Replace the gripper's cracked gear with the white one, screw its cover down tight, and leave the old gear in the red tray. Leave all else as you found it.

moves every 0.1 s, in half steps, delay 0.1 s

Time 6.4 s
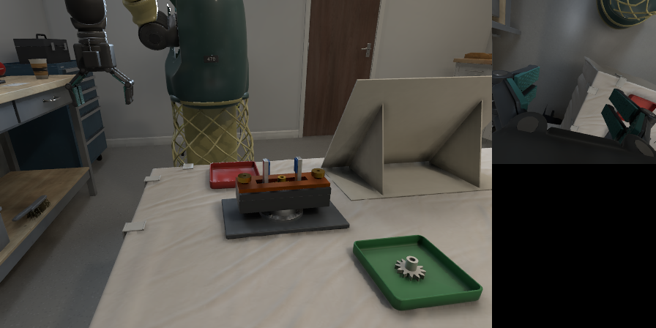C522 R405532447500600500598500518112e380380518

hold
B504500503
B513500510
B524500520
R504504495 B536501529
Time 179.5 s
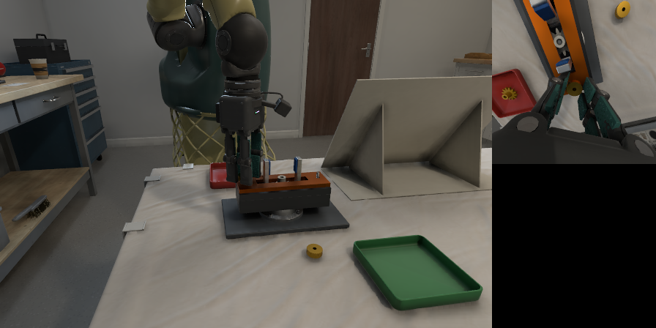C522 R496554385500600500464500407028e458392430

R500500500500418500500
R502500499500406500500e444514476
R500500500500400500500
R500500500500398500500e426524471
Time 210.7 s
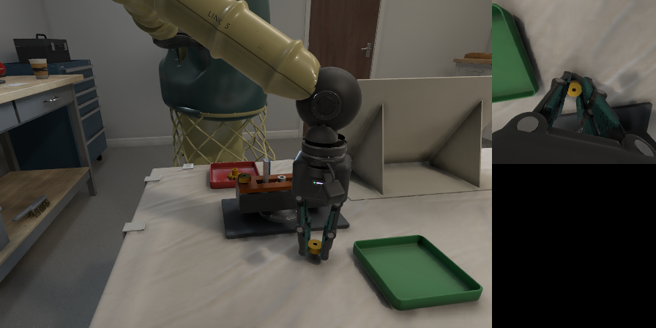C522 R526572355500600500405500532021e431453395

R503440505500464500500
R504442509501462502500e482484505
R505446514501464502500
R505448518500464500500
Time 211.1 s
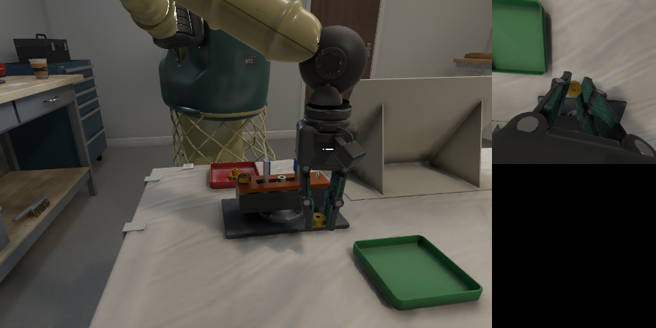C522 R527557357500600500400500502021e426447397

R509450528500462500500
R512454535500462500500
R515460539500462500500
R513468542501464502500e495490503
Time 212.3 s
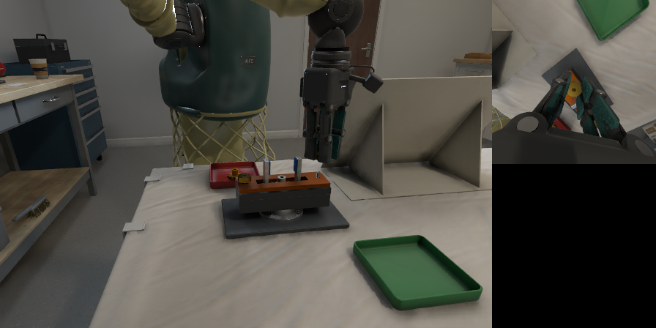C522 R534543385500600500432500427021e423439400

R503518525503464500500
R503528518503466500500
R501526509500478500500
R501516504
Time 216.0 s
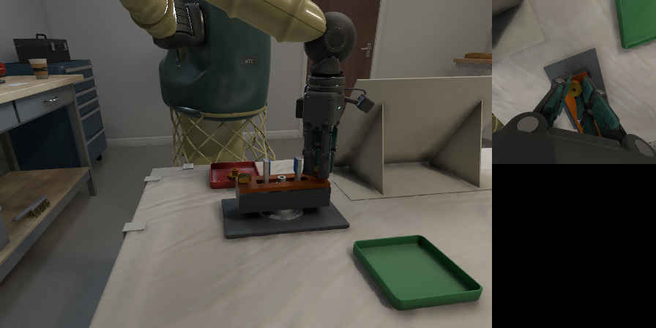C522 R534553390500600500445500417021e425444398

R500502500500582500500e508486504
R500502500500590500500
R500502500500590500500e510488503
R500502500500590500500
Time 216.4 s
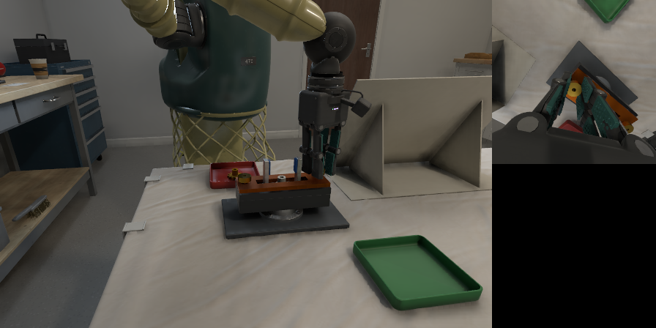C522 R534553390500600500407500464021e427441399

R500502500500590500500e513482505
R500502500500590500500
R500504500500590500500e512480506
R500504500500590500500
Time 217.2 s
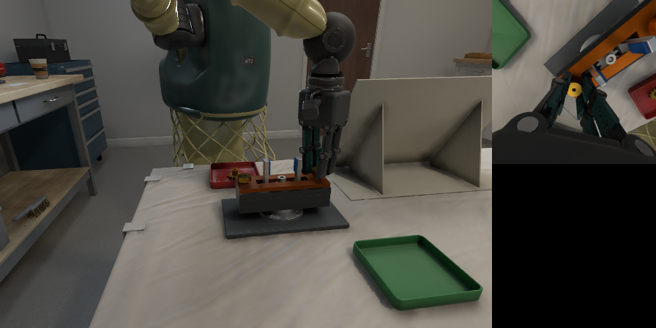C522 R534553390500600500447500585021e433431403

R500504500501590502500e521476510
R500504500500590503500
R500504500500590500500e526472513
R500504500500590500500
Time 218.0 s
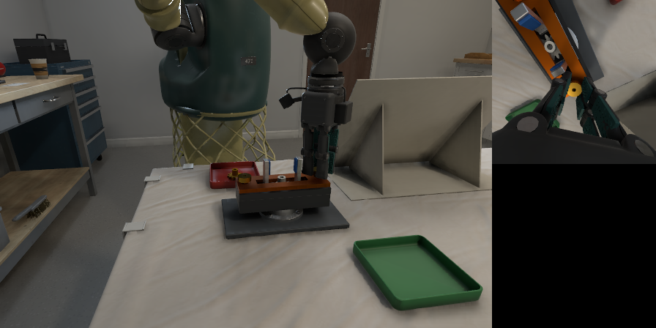C522 R534553390501600500574499567021e445417409

R500504500501590502500e540468523
R500504500500590500500e540470523
R499504498498590501500
R499504498501590502500e549468529
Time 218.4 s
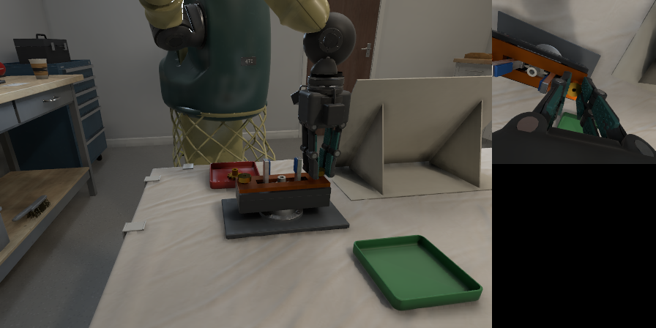C522 R534553390501600500600499505021e454410415

R500504500501590502500e551470530
R500504500498590501500e555470533
R500504500498590501500
R500504500500590503500
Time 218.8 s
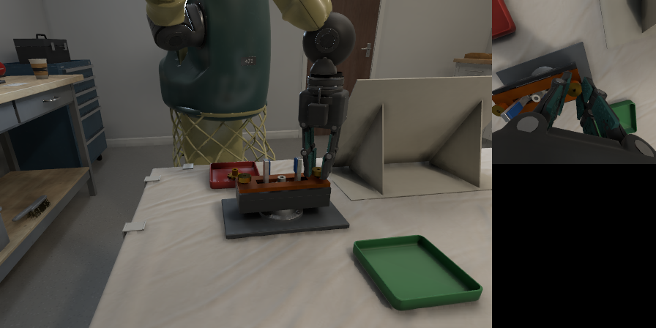C522 R534553390501600500585500447021e461405420

R500504500500590503500e561478538
R500504500498590501500
R500504500500590500500
R502504499501590502500e558486538
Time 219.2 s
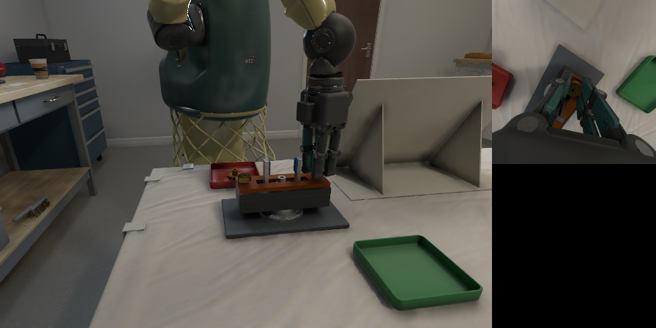C522 R534554390501600500523500403021e476398430

R502504499500586503500
R500504500498570501500e573490549
R500504500498550501500e572492547
R502504499500528503500
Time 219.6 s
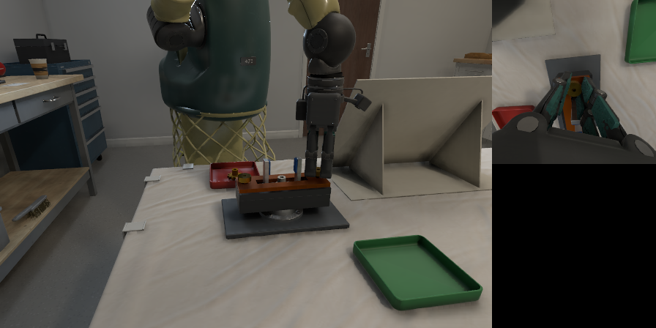C522 R534554390501600500465500406021e489396439

hold
hold
R500504500500498500515
R500504500500498500507
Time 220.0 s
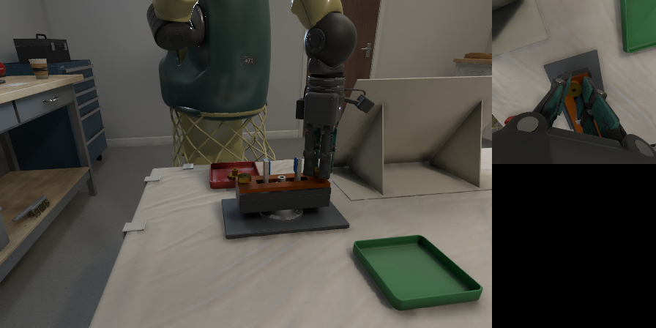C522 R534554390500600500458500409021e491396440

hold
hold
R501498502499496498500
R500498500500478500500
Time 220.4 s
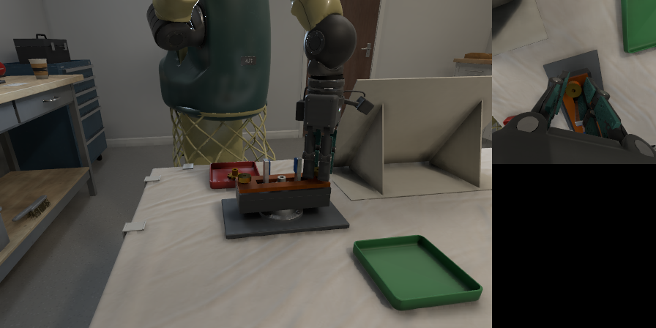C522 R534554389500600500458500409028e491396440

R500500500500454500500
R500500500500428500500
R500500500500408500500
R500498500500398500500e441512461
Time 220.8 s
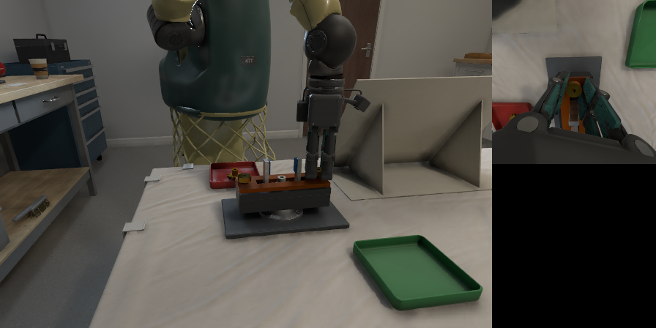C522 R534554389500600500491500400028e486397437

R500498500500396500500
R500500500500398500500e436518457
R500500500500398500500
R500500500500398500500e436526457
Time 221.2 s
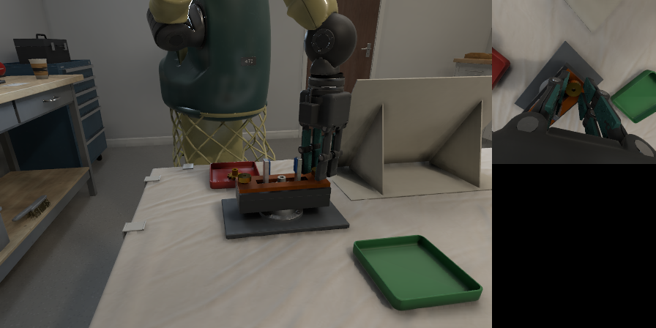C522 R534554389500600500571500430028e470401426

R500500500500398500500
R501500502500398500500
R501500502502398499500e438536460
R500500500500398500500e437542459
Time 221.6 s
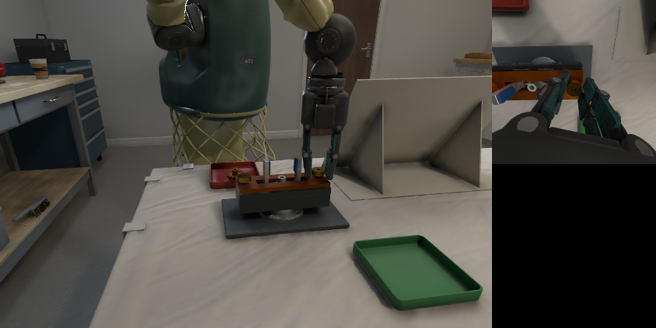C522 R534554389500600500600500492028e461406419

R499500498500398500500
R501500502500398500500
R502500503500398500500e455542470
R501498502500396500500
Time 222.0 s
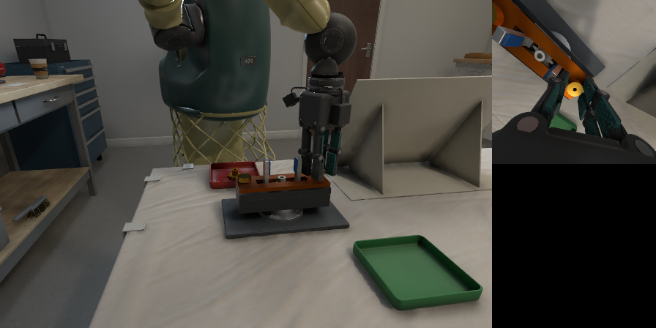C522 R534554390500600500569500572028e446417410

R499500498500396500500e461542476
R500500500500398500500
R501500502500398500500e467538481
R501498502500396500500
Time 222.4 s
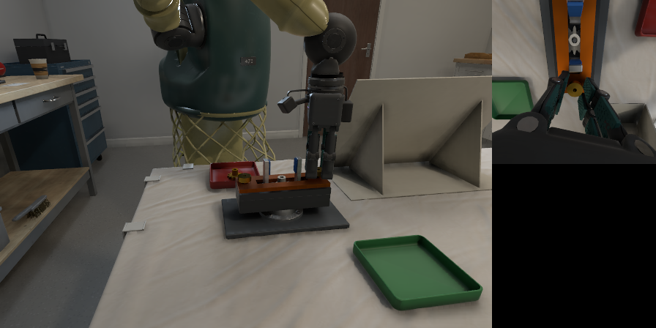C522 R534554389500600500497500600028e438425405

R498500501500398500500e474534484
R500500500500398500500
R501500502500398500500e476532487
R501500502500396500500
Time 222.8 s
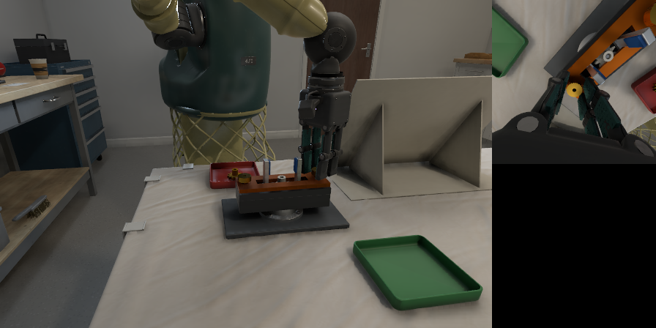C522 R534553389500600500426500568028e432432402

R500500500500396500500e480530489
R500500500500398500500
R501500502500398500500e484526491
R501500502500396500500
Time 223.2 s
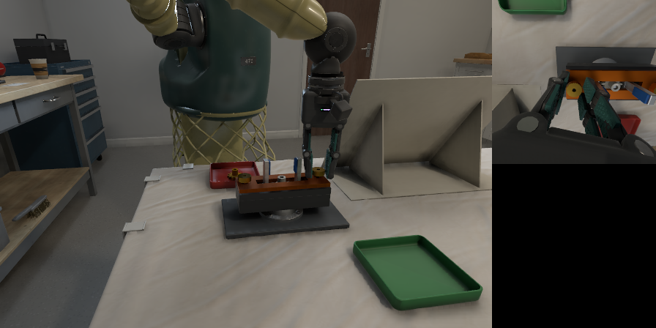C522 R534553389500600500400500505028e430437400

R503498500500396500500e487526492
R501500502500398500500
R500500500500402500500e489520495
R500498500500418500500
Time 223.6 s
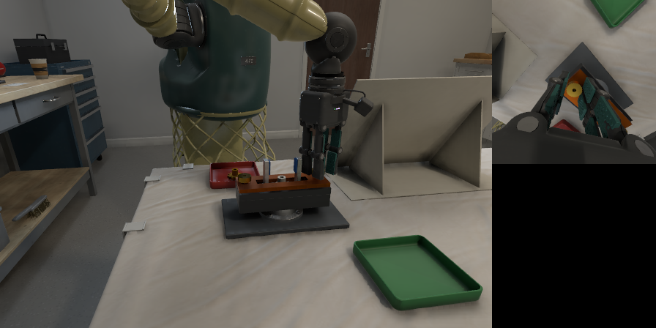C522 R534553389500600500426500432028e427442399

R501500502500442500500
R501500502500470500500
R501500502500490500500
hold
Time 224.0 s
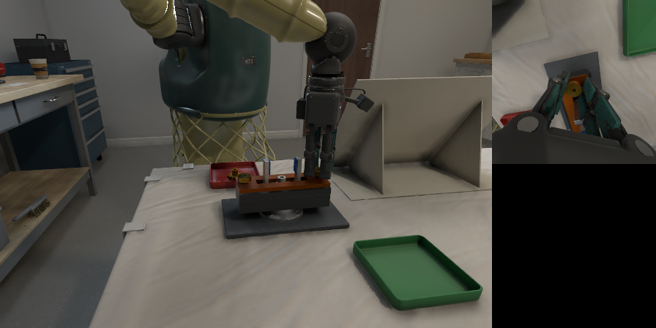C522 R534553389500600500464500407028e426444398

hold
R500500500500500500485
hold
hold
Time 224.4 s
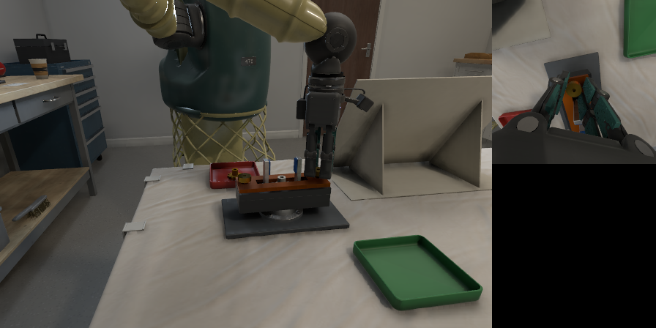C522 R534553390500600500465500406022e426444398

hold
R502498499500512500500e499504498
R502498499500534500500
R500498500500560500500
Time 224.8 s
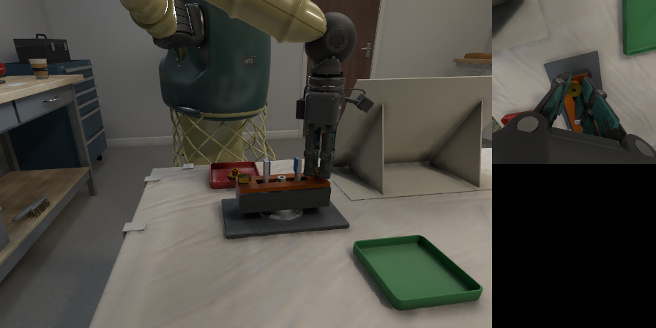C522 R534553390500600500454500411021e426444398

R500498500500584500500e508484504
R500498500500598500500
R500498500500602500500e509480506
R500498500500602500500
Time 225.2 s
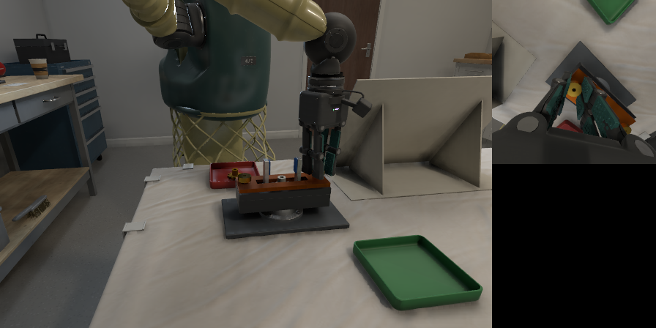C522 R534553389500600500412500453021e427441399

R500498500500602500500e512480506
R500498500500602500500
R500498500500604500500e516474509
R500498500500604500500
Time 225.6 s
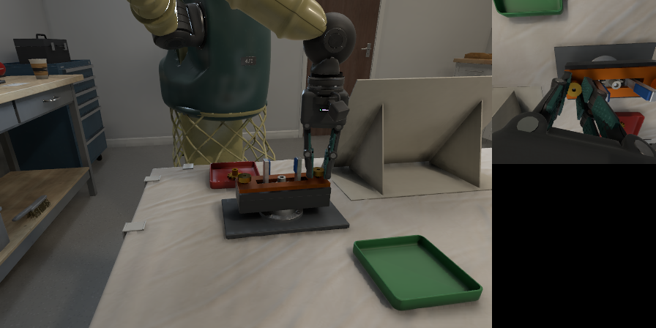C522 R534554389500600500405500530021e430436400

R500498500500602500500e520472511
R500498500498602501500e522474511
R500500500498602501500
R500500500500602500500e528468515
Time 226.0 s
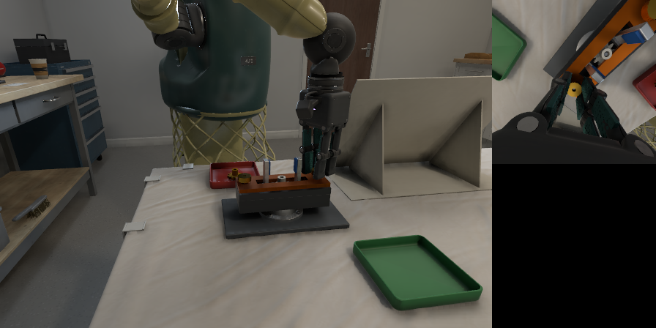C522 R534554390500600500454500589021e434430403

R500500500501604502500
R500500500501604502500e531466517
R500500500500602500500
R500500500500602500500e537464521
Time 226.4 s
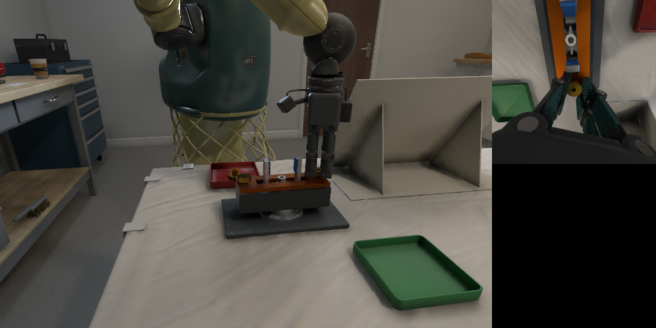C522 R534554390501600500540500592021e442420408

R500500500501602502500
R500500500501602502500e546462527
R502500499500602503500e546464527
R502500499498602501500
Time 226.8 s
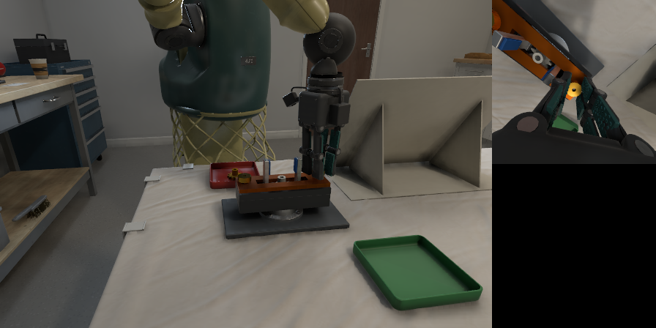C522 R534554390500600500593500537021e451412413

R500500500500602500500
R500500500500602500500e558464538
R500500500500604503500e559468539
R500500500500602503500
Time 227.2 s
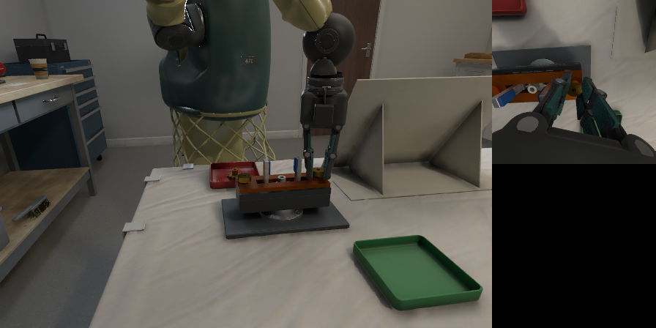C522 R534554390501600500595499469021e460406419

R500500500498602501500e563470541
R500500500498602501500
R500500500501602502500
R500500500500602503500e565482545
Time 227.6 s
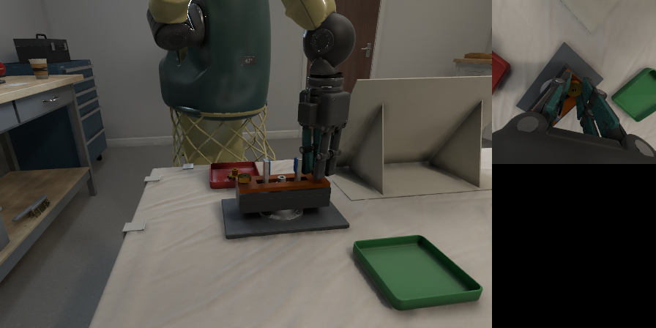C522 R534554390501600501535500407021e476398430

R500500500500602503500
R500500500498602501500
R500500500498600501500e563492544
R500500500500590503500e560496544
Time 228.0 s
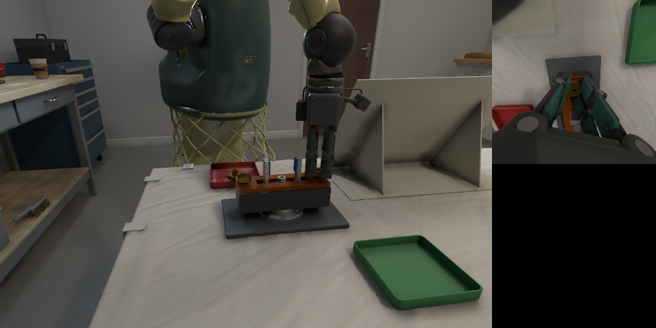C522 R534554390501600500459500409021e489396439

R500500500500570503500e568500548
R500500500498544501500e557502540
hold
hold
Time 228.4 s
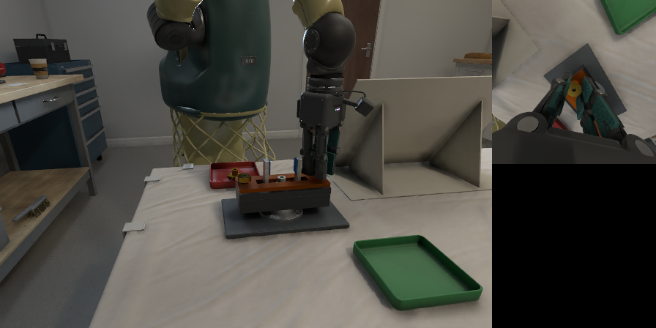C522 R534554390500600500430500429021e499396446

R500500500500500500500
hold
hold
R500500500500500500515
R500500500500500500507
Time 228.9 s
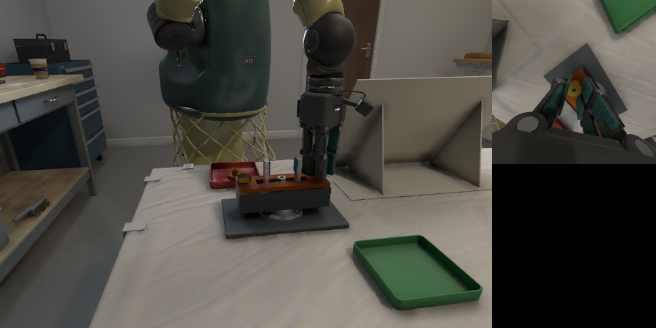C522 R534554390500600500429500429021e499396446

hold
hold
R500500500500488500500e507502507
R500500500498466501500
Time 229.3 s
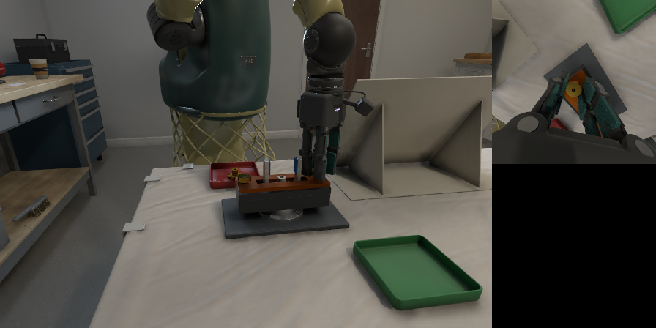C522 R534554389500600500429500429028e499396446

R501500502498440501500
R501498502500416500500
R500500500500404500500
R500500500500398500500
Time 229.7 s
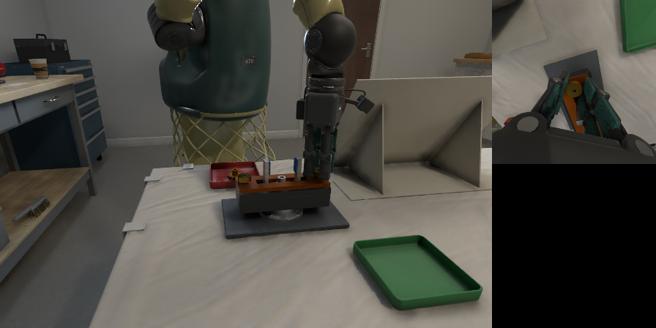C522 R534554390500600500475500403028e492396442

R500500500500398500500
R500500500500398500500e439508455
R500500500500398500500
R500498500500400500500
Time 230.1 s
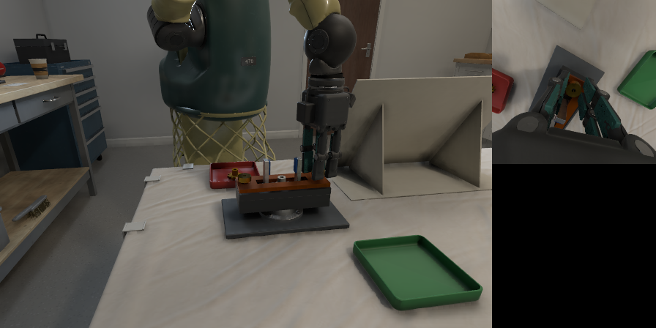C522 R534554390500600499543500410028e483397435

R501498502501400502500e436520457
R501500502501398502500
R499502498502398499500
R500500500502398499500e436530457
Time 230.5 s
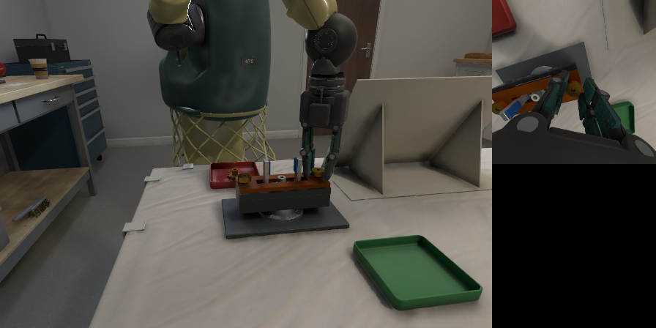C522 R534554390499600500594500466028e470401425

R501498502500398500500
R500500500500400500500e442534462
R500500500500398500500
R500500500500398500500e444540466
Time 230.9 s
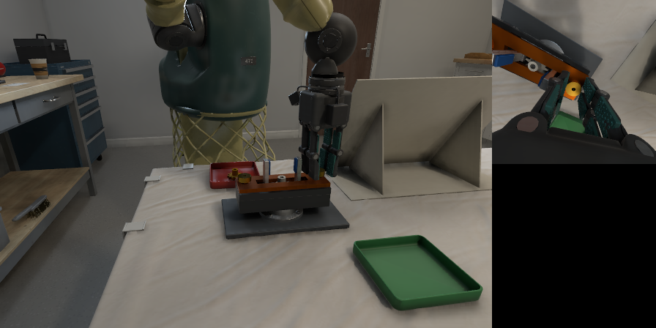C522 R534554390500600500590500543028e457408416

R501498502500398500500
R501500502500398500500
R501500502502398499500e457540474
R501502502502398499500e457544474
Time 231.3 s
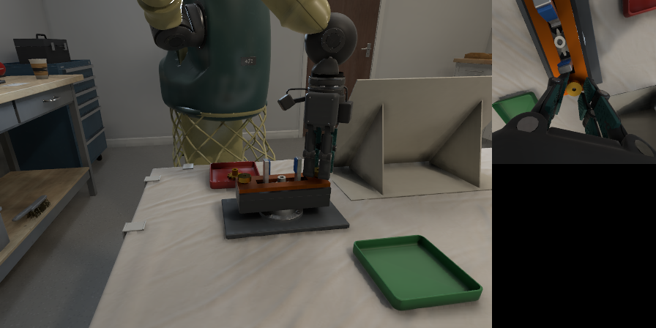C522 R534553390500600500524500597028e444419408

R499500498500398500500
R500500500500398500500e467536481
R501498502500398500500
R498502501500398500500e471536483
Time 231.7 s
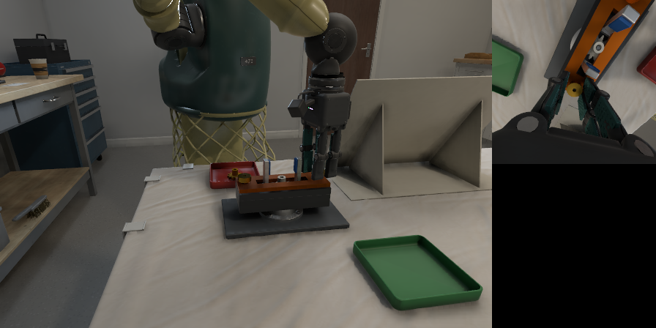C522 R534554389500600500448500586028e437427404

R500500500500398500500
R500500500500398500500e476532487
R501498502500398500500
R501500502502398499500e480528489
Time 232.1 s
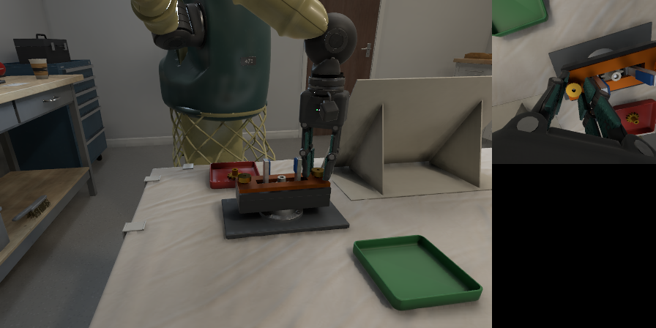C522 R534554389499600500403500524028e432434401

R501500502502398499500
R500500500500398500500e481528491
R500500500500398500500
R500500500500398500500e483528493
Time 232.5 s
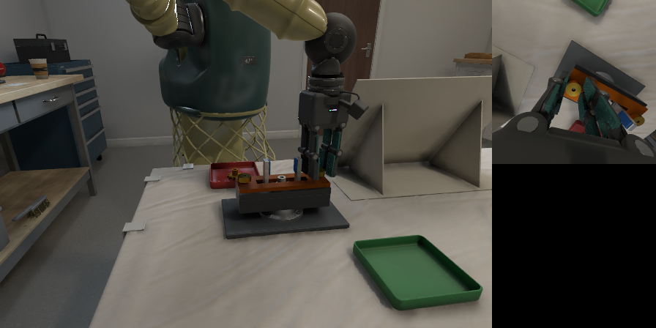C522 R534554389500600500415500448028e428439399

R500500500500408500500e479536490
R500500500500430500500
R500500500500456500500
hold
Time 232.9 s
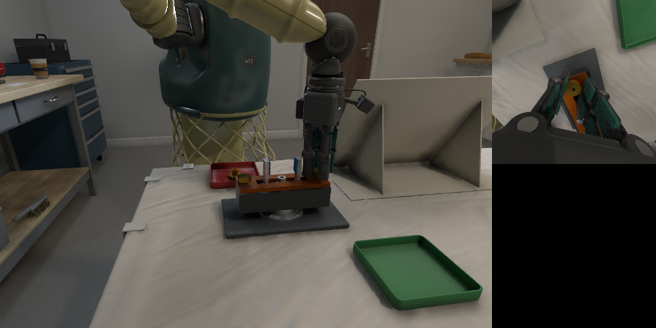C522 R534554389500600500461500408028e426444398

hold
hold
hold
R501500502500500500485
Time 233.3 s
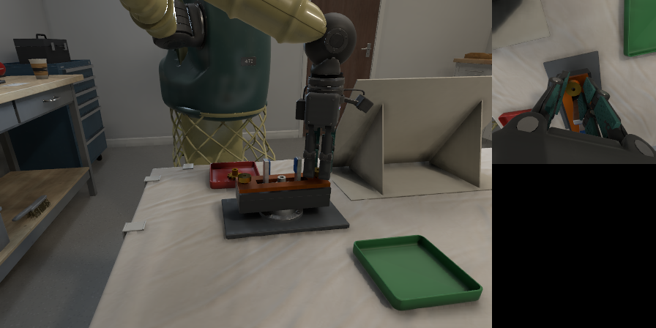C522 R534554389500600500464500407028e426444398

hold
hold
hold
R500498500500512500500e494504499
